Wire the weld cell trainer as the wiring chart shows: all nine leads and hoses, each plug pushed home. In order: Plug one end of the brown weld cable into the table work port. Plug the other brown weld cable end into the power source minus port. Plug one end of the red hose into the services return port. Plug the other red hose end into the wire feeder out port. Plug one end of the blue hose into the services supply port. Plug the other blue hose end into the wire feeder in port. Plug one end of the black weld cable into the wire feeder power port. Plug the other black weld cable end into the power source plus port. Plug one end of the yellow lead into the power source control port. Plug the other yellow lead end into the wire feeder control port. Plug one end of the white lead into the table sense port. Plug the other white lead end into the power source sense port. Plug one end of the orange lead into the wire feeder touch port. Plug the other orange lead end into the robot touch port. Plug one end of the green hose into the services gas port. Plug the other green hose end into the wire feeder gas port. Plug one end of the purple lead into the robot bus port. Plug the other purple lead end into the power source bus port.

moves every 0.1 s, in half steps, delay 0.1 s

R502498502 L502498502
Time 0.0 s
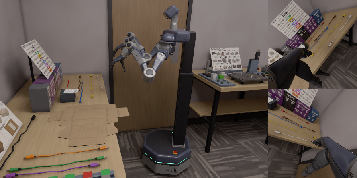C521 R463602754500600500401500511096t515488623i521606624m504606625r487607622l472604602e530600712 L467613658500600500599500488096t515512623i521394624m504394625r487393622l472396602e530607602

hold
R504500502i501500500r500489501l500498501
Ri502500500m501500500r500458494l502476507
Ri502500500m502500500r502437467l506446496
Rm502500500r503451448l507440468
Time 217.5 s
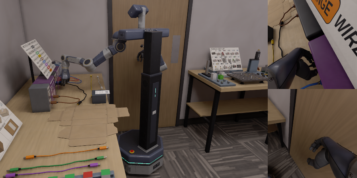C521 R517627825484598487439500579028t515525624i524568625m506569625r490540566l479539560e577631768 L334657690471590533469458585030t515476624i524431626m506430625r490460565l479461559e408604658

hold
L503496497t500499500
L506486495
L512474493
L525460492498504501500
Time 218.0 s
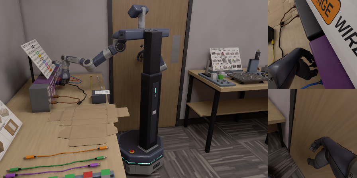C521 R517627825484598487439500579028t515525624i524568625m506569625r490540566l479539560e577631768 L335655689471590533469458585028t515475624i524432625m506431625r490460566l479461559e408604658

L538448499496508501500
L554436512491516502500
L565432522488522502500e506494479
L559444521490520500500e503492485
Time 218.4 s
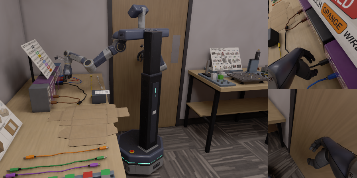C521 R517627825484598487439500579028t515525624i524568625m506569625r490540566l479539560e577631768 L343644690472590532475461589028t515475624i524432625m506431625r490460566l479461559e410604653

L544460518493516501500e499494493
L526476512496510501500
L512488505
L507494502500502500500
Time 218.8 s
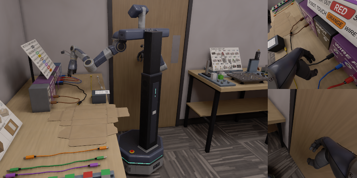C521 R517627825484598487439500579028t515525624i524568625m506569625r490540566l479539560e577631768 L352635694474592530487466593028t515475624i524432625m506431625r490460566l479461559e411603650

hold
hold
hold
B500501502
B500503508
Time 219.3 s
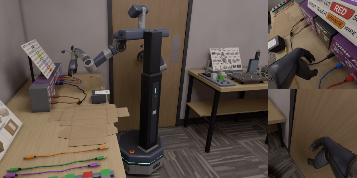C521 R517627825484598487439500579028t515525624i524568625m506569625r490540566l479539560e577631768 L353635694475592530488466593028t515475624i524432625m506431625r490460566l479461559e411603650

B499507518
B498511528
B498515536
B498519544
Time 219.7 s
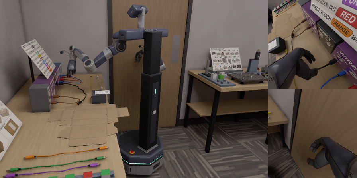C521 R509628823484598486435500576028t515525624i524568625m506569625r490540566l479539560e571631769 L352634684473592529483466593028t515475624i524432625m506431625r490460566l479461559e412603643

B497522552
B496524559
B495526565
B495528570
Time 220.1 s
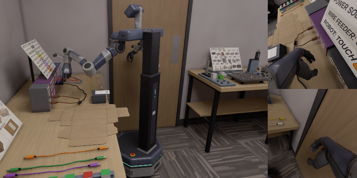C521 R484627812487598484424500565028t515525624i524568625m506569625r490540566l479539560e554631768 L350635650469592524469466589028t515475624i524432625m506431625r490460566l479461559e416603619

B495530574
B494531577
B494532579
B494532580
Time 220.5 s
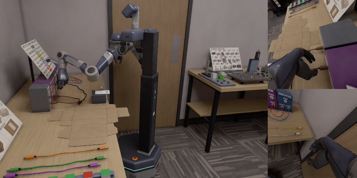C521 R453627790491598482411500546028t515525624i524568625m506569625r490540566l479539560e531631763 L358635602464592517450466579028t515475624i524432625m506431625r490460566l479461559e430603586

B494532580
B494531578
B495530575
B495529571
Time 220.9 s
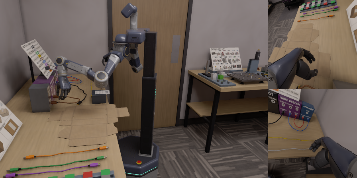C521 R425627759495598480403500523028t515525624i524568625m506569625r490540566l479539560e507631752 L379635553461592508432466565028t515475624i524432625m506431625r490460566l479461559e452603556

B496527566
B496525561
B496522554
B497519546
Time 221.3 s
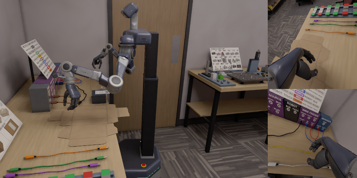C521 R408627727500598480400500503028t515525624i524568625m506569625r490540566l479539560e489631738 L405635517461592500420466549028t515475624i524432625m506431625r490460566l479461559e476603535

B498515538
B498512530
B499508521
B500505512
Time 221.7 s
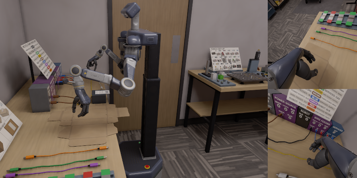C521 R401627708502598480400500490028t515525624i524568625m506569625r490540566l479539560e481631728 L424635499461592495415466539028t515475624i524432625m506431625r490460566l479461559e492603525

hold
hold
hold
hold
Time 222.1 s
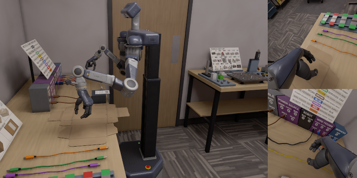C521 R400627704503598480401500488028t515525624i524568625m506569625r490540566l479539560e479631726 L427635496461592494414466537028t515475624i524432625m506431625r490460566l479461559e495603523

hold
hold
hold
hold
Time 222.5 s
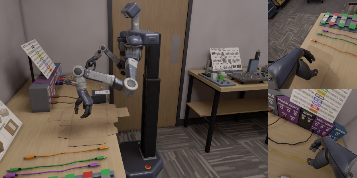C521 R400627704502598480401500488028t515525624i524568625m506569625r490540566l479539560e479631726 L427635496461592494414466537028t515475624i524432625m506431625r490460566l479461559e495603523

R502504475499504502500
R501508448499508502500
R502512420501512503500
R503514399501514503500
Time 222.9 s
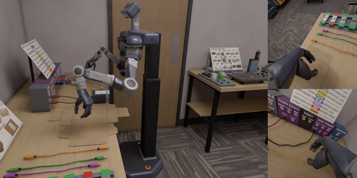C521 R400628699501598479400499491028t515525624i524568625m506569625r490540566l479539560e479633722 L427635496461592494414466537028t515475624i524432625m506431625r490460566l479461559e495603523

R504514387501516504500e495520443
R502516384500518506500e493516449
R502514391500516506500e482510462
R503514399501514504500e461500491
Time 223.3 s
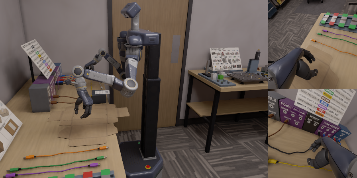C521 R400632675496598480400496503028t515525624i524568625m506569625r490540566l479539560e478637710 L427635496461592494414466537028t515475624i524432625m506431625r490460566l479461559e495603523

R503514408501514503500m500499500e438490514
R501514411501514503500e421486508
R499514411499514504500e411484494
R501518405499514504500e407482474
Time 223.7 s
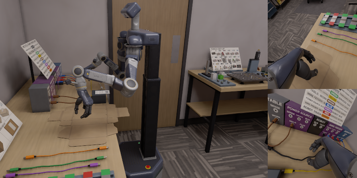C521 R400635653491598482401494514028t515525624i524568625m506569625r490540566l479539560e465636709 L427635496461592494414466537028t515475624i524432625m506431625r490460566l479461559e495603523

R501524399501514504500e413480451
R504534404501514504500e445488440
R505546419499512504500
R505554438499508502500
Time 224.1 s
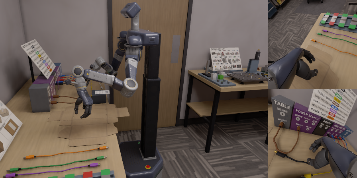C521 R399641632486598484404491525028t515525624i524568625m506568625r490540566l479539560e448632700 L427635496461592494414466537028t515475624i524432625m506431625r490460566l479461559e495603523

R503558455499506502500
R502548469499504502500
R503534480
R502520488498502499500
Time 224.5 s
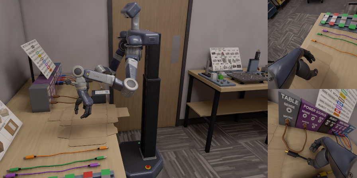C521 R399653621484598486405489530028t515525624i524568625m506568625r490540566l479539560e446632693 L427635496461592494414466537028t515475624i524432625m506431625r490460566l479461559e495603523

R502510494
R503504499
hold
R501500503
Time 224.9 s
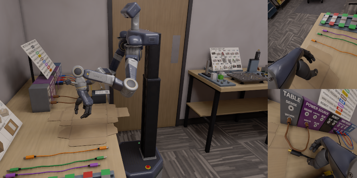C521 R400656618484598485406490531028t515525624i524568625m506568625r490540566l479539560e446632692 L427635496461592494414466537028t515475624i524432625m506431625r490460566l479461559e495603523

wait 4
R501498503
hold
R501498503
hold
hold
R501518504499496502500
R498538506499492502500
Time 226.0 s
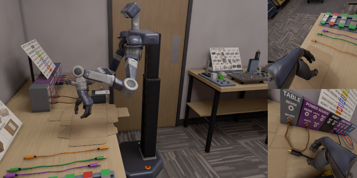C521 R399656618484598485406489531028t515525624i524568625m506568625r490540566l479539560e446632692 L427635496461592494414466537028t515475624i524432625m506431625r490460566l479461559e495603523

R500542506500494500500e516506516
R502534505
R505522498
R512512491500502500500
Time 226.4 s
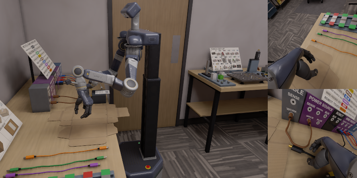C521 R399665619485598484405489528028t515525624i524568625m506568625r490540566l479539560e450634695 L427635496461592494414466537028t515475624i524432625m506431625r490460566l479461559e495603523

R515504488500504500500
R517500487500506500500
R519500488500506500500
R520500490500506500500
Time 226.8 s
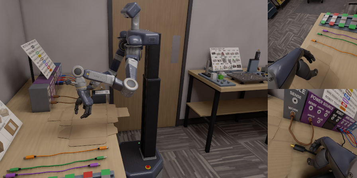C521 R402666616484598485406489531028t515525624i524568625m506568625r490540566l479539560e449634692 L427635496461592494414466537028t515475624i524432625m506431625r490460566l479461559e495603523

R518498491500506500500
R515498493500506500500
R510500495
R504500499500502500500
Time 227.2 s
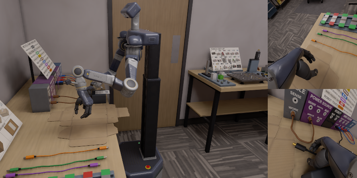C521 R405666614483598486407489535028t515526624i524568625m506569625r490540566l479539560e448633689 L427635496461592494414466537028t515475624i524432625m506431625r490460566l479461559e495603523

hold
R504498501
hold
Rt501498500
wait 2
R496498499499502502500t500498500
R489498496
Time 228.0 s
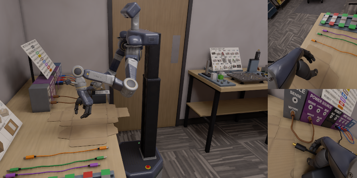C521 R406666614484598486407489536028t516526624i524568625m506569625r490540566l479539560e448633688 L427635496461592494414466537028t515475624i524432625m506431625r490460566l479461559e495603523

R483498494500502500500
R484498492500502500500t500501500
R488500487
R489498483
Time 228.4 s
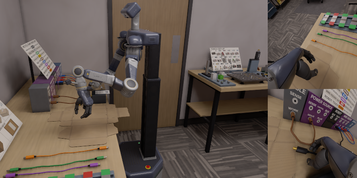C521 R403666612483598487408489537029t515524624i524568625m506569625r490540566l479539560e445632686 L427635496461592494414466537028t515475624i524432625m506431625r490460566l479461559e495603523

R492498480
R494498481
R495498483i500502501
R496498488
